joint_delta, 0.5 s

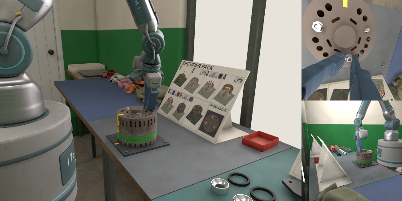R joints -25 29 125 35 25 -16, 414 245 132, -4 25 -97, -15 96 26, 17. Torso joints 255. Camera 328 -632 399, 10 96 -27, 99 -11 0

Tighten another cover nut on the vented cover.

R498516463434567360500
